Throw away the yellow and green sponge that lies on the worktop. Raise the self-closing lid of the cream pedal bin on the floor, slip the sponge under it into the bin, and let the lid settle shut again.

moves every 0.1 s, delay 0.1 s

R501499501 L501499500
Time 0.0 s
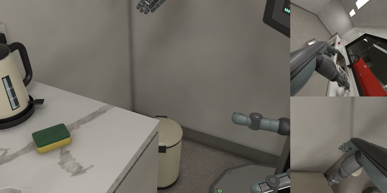C535 R497612570440573467488532594114t518487647i525624648m505625649r485625645l467623622e547491593 L536581328400500506506494600114t518513647i525376648m505376649r485375645l467377622e659624330

R501501501e498502497 L501501500
R501507501e498507497 L501507500e498510501
R501516500e497515495 L501516500e499518502
R501525500e494522492 L501525500e500527504
R501530500e491526489 L501530500e501531505
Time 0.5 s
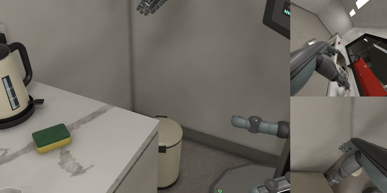C535 R497615570440573467488532594114t518487647i525624648m505625649r485625645l467623622e546495592 L536584328400500506506494600114t518513647i525376648m505376649r485375645l467377622e659629330

R501528500e494526492 L501528501e500530504
R501526500e496525495 L502526501e499528502
R502524501e499525497 L502524501e499527501
R502524501e498525497 L502524501e499526501
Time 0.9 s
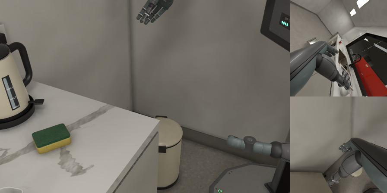C535 R497626570440573467488532594114t518487647i525624648m505625649r485625645l467623622e545504591 L536595328400500506506494600114t518513647i525376648m505376649r485375645l467377622e660639331

R501524501e499524497 L501524500e498526501
R501523500e500524498 L501523500e498525500
R501519500e505523504 L501519500e496522496
R501512501e508517507 L501511501e496514495
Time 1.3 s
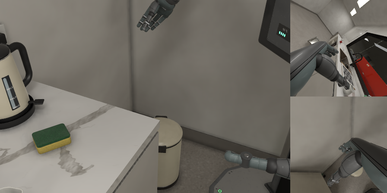C535 R497634570440573467488532594114t518487647i525624648m505625649r485625645l467623622e545513591 L536604328400500506506494600114t518513647i525376648m505376649r485375645l467377622e660648331

R501504501
hold
hold
hold
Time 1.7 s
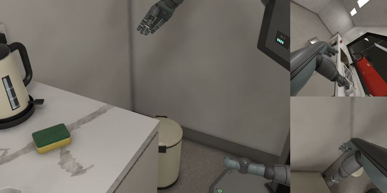C535 R497636570440573467488532594114t518487647i525624648m505625649r485625645l467623622e547515593 L537605328400500506506494600114t518513647i525376648m505376649r485375645l467377622e659649330

hold
R503495500495502500500t500501500i500499500m500499500r500499500
R504491498490504499500t500504501i500496501m500496500r500496500l500497502
R504488496486504499500t500507501i500493501m500493500r500493500l500495503
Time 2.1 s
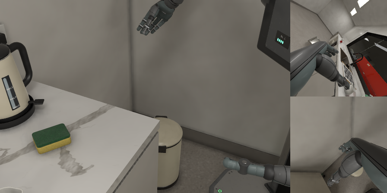C535 R497636569440572466489535593114t518488647i525623649m505624649r485624645l467623622e551516599 L536606328400500506506494600114t518513647i525376648m505376649r485375645l467377622e659649330

R503488494486503500500t500508501i500491500m500490500r500491500l500492504
R501488492486503501500i500496500m500495500r500495500l501492504
R500488491487503501500t500504500i500497500m500495500r500495500l500497501
R500487490486504501500t500503500i500497500m500496500r500496500l500499500
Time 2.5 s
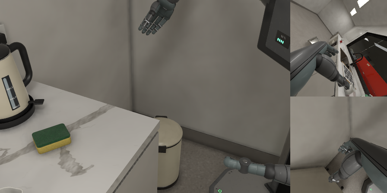C535 R498631567438566457494550586100t518497648i525615649m505615649r485616645l467613627e563525616 L537605328400500506506494600114t518513647i525376648m505376649r485375645l467377622e659649330

R498486484482505500500t500503500i500496500r500496500
R496484476478506499500t500507501i500497500e520551538
R493482473476506499500t500500499i500499500e512556529
R493486476481505499500t500502500i500499500m500499500e506572529 L501500499
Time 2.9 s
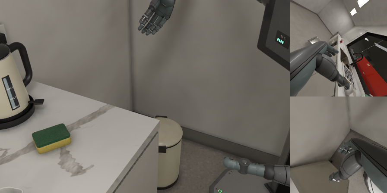C535 R496626560436556448500568573091t518502649i525610649m505611649r485611645l467613627e571542630 L537605329400500506506494600114t518513647i525376648m505376649r485375645l467377622e659649329

R495492481487503498500t500509500i500494500m500496500e499585525
R497498485491502498500t500499500i500501500m500499500e492581517
R497499486492501497500i500502500m500501500e489565507
R497498487493501497500
